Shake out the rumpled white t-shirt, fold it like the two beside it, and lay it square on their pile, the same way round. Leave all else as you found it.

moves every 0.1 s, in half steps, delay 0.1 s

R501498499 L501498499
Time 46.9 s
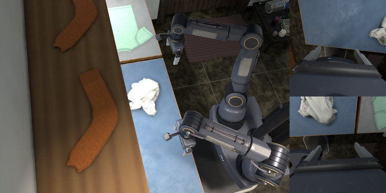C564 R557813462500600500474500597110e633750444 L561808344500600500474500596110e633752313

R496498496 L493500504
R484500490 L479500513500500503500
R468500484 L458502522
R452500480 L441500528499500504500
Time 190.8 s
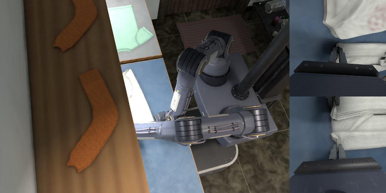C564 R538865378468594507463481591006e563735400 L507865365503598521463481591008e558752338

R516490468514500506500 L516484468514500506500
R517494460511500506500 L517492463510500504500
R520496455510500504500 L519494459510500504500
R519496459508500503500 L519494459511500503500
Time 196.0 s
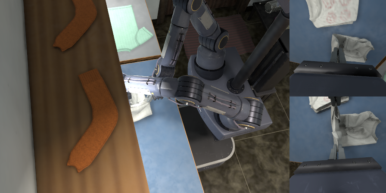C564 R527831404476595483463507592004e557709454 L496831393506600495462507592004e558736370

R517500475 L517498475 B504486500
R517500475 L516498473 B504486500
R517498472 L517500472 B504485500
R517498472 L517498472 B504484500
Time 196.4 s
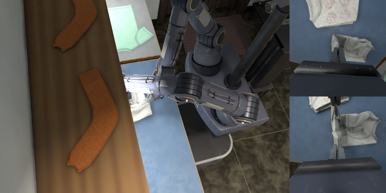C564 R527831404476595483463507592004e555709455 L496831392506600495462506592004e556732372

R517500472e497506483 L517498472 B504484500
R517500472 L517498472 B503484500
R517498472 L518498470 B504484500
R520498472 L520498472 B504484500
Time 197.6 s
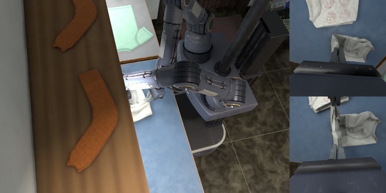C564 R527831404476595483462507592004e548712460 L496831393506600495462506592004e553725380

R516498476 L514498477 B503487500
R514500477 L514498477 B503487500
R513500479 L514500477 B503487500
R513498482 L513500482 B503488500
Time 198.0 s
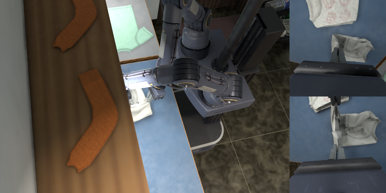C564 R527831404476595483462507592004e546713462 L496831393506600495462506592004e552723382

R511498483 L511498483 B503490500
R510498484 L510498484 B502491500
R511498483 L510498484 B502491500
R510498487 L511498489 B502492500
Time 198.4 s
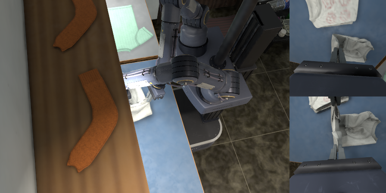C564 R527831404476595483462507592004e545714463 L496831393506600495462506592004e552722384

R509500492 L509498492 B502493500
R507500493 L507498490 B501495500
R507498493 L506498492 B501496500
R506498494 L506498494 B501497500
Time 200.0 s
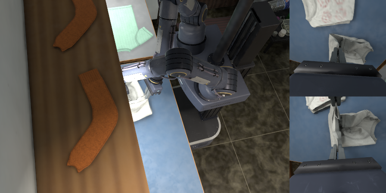C564 R524834411478595476463514592004e543713468 L493834400509599489462514592004e547724392

R489518540487500496500 L490516538487502496500
R491520540489500494500 L490516538487502496500
R493522538489500494500 L490518535487500496500
R493524535487500496500 L490522535489500497500
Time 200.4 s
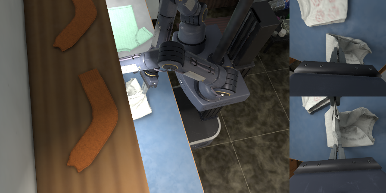C564 R522838419482593468463524590004e544712469 L491838408512597479464524590004e541729402

R493524535487500496500 L490522535489500497500
R489522534489500497500e519526448 L490522532489500497500
R487526535487500499500e496532459 L489524534487502496500
R490526535486502497500e475532474 L490526532486502497500
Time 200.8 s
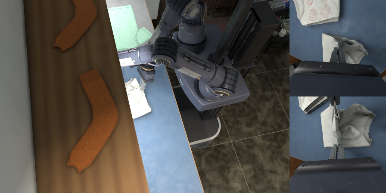C564 R519844427485590459464533587004e552715457 L488843415515595471464532588004e537736412

R489524534486502497500e462532484 L491524534487500499500
R489522534489500497500e456532493 L494524534489500497500
R489524534490500496500e450532501 L493526533489500497500
R490524532490500496500e446534505 L491526531490500499500
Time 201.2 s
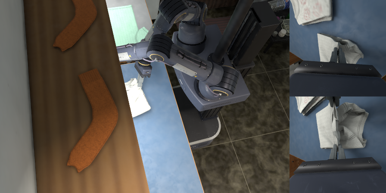C564 R516849435486586451466542584004e545722453 L486849423517591462466541584004e533745422

R489524534490500496500e443536508 L490526532490502499500
R489524534492500497500 L489526531490502499500
R491522528493500499500 L493522527492500497500
R494516520494500497500 L496514518493500499500
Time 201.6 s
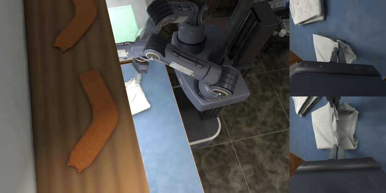C564 R513855442489583446467549581004e533730455 L483855429518588455467548581004e531756430

hold
R501500501 L501500501
hold
hold
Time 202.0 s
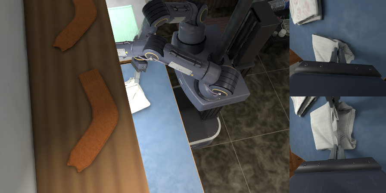C564 R513856444490582444468550580004e529733456 L482856431519587453467550580004e531760433

hold
R500502503499500501500 L501500501
R500504506497500500500 L500504506497500500500
R500506511496500499500 L499506510496500499500
R499506516494500497500 L499508513493502499500
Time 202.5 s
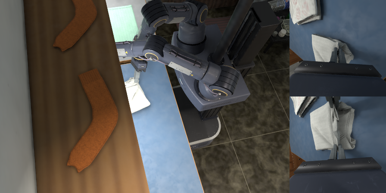C564 R512857444490582443468551579004e528734457 L482857432519586453467551580004e531762434

R496506516494500497500 L497508514493502499500
R497506514494500497500 L497506514493500499500
R499506510496500499500 L497504511494500500500
R499504507497500500500 L500504508
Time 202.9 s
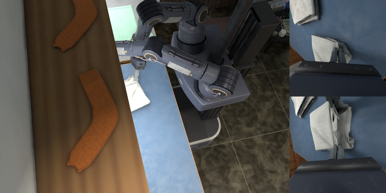C564 R511859448491579440469555577004e523737460 L481859435520583448468555577004e531769437

R500502503
L503500500
hold
hold
R503498500499500499524 L501498499500500500524
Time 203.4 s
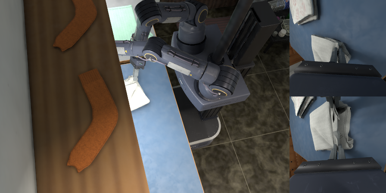C564 R511859448491579439469556577004e521738461 L481859436519583448469556577004e531771438

R503496500 L501496499
R501496501 L503496500
R501496501501500501500 L501496501
R500494506e506498494 L500494506501500501500
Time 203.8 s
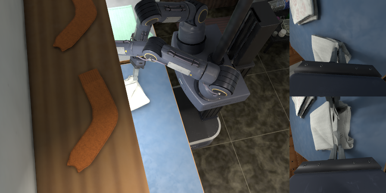C564 R511859449492579439469556577009e521738462 L481859436519583448469556577011e531771438

R499492510503500503500e509494494 L499490510504500501500
R496490516507500504500 L497486517508500503500
R493486521513500504500 L496484524511500506500
R491480528516500504500 L493478530516500504500
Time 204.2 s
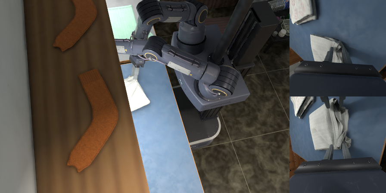C564 R510857452490581442468552579028e523736461 L480857439518586452468552579028e531769438

R491472528516500507500 L493472530517498503500
R496468518517500509500 L494468520517498506500
R500468506516500507500 L500470508517500506500
R503480500510500504500 L504478501
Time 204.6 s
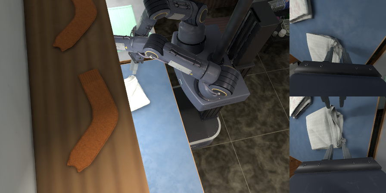C564 R508851457486587452465541584028e529728462 L478851445515591462465540585028e531763436

R500494500504500501500
R500500500e504502493
Re501502493
R504498499
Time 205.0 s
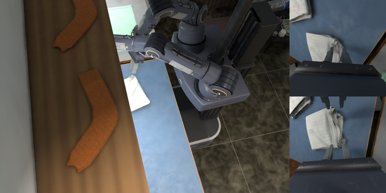C564 R508850457485588455465538586028e534725461 L478850445514593465465538586028e532758434

R503500500500500500535 L501498499501500501531
R501504499504500501500 L503502494
R501506493508500503500 L504504490504500501500
R501512490513500504500 L504510484506500503500
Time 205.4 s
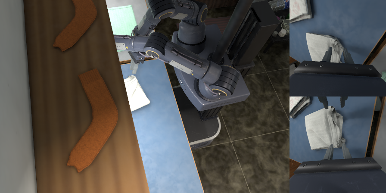C564 R508850456484589457465536586028e534725460 L478850444514593466465537586044e532758434

R501516490516500504500 L504512479507500504500
R503520492514500503500 L504516479508500503500
R504520493511498503500 L506516483507500501500
R503522494508500503500e511524466 L506520489506500503500
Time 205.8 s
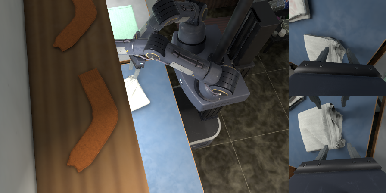C564 R508854454482592466464526590063e538727453 L479853440512595471464531588059e531755430

R503522494507500504500 L504526493506500503500e492508477
R503522494506500503500 L504528493e487518473
R503522497 L503526494504500501500e489518475
R503524497501500501500 L504526496e490518479
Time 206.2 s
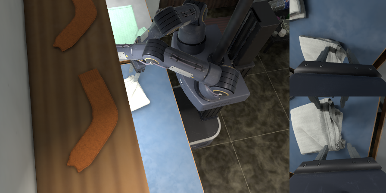C564 R508860453480593471463521591063e540732447 L479859438511596474464528589059e530756425

R503524497501500501500 L504524496501500501500e492518483
R501518499 L503520497501500501500e494516489
R501512499 L503514500e496514490
R503506500 L503508500
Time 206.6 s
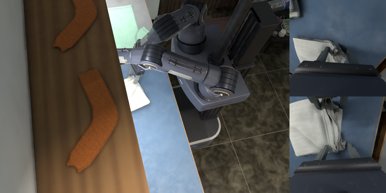C564 R508864453480594471463520591063e540738443 L479864438510597476464526590059e528759422

hold
hold
R504502499499500499497 L504504499499500499497
hold
R504504496497500497500 L504504496497500500500
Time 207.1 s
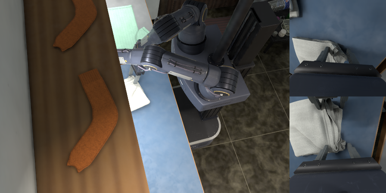C564 R508864453479594471463520591063e540738442 L479864438510597476464526590059e528760421

R504504496494500497500 L504504496496500499500
R506504494494500497497 L504504493494500497497
R504504493493500496500 L506504492494500497500
R506504489492500497497 L506504492494500497497
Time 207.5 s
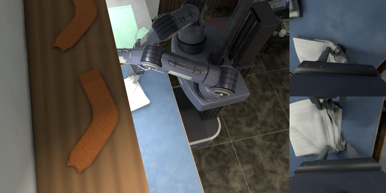C564 R508864453480593470463521591058e539738443 L480864438510596475464527589053e528760421

R506504489492500497500 L507504490494500497500
R509504486490498496497 L506504492496500499497
R509506486490498496500 L507504490494500497500
R509506486490498496497 L506504492494500497497
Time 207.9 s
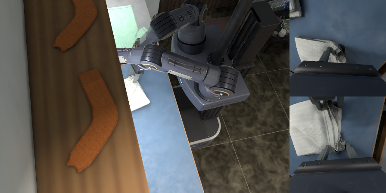C564 R508864453481593467464524590055e537738445 L480864437511595472464530588048e528761422

R509506483490500496500 L506506489493500499500
R510506482489500494500 L504506490493500499497
R511508480489498494500 L506506489
R511508480489498494500 L506506489494500497497
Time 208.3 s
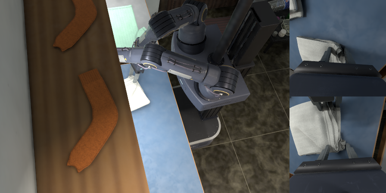C564 R508864453482592465465527590054e535738446 L480864437512594470464533587042e528762423

R511508477489498494500
R511510477487498493500 L506506489494500497497
R511510477486498494500 L504506487493500499500
R513510476486498494500 L506506489493500499497
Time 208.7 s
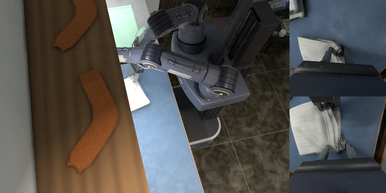C564 R508864453483591463465529589054e534738447 L480864436513594468465535587037e528763424

R513512473484498493500 L506506486494500497500
L507506487494500497497
R514512472484498493500e479522501 L507506487493500499500
R516512470483498491500e476522504 L506506489494500497497
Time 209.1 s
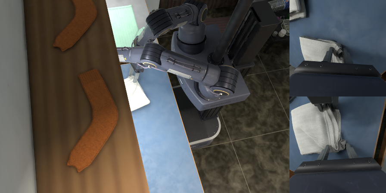C564 R508864453483591461465531588055e533738448 L481864436514593465465537586033e528763425

R516512470483496491500 L506506489494500497500
R516514470 L504506490496500499497
R516514470
L504506493497500500497
